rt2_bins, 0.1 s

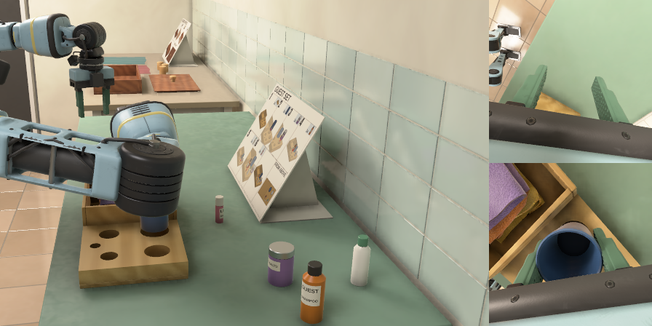R 465 -164 905, 24 17 -96, 58 -81 1, 60. L 518 298 1004, -1 1 -100, 100 0 -1, 61. Base. Camera -52 -1186 1391, 56 76 -33, 81 -59 2

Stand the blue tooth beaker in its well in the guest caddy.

0 128 128 126 128 128 128 139 128 128 128 128 128 128 113 128 128 128
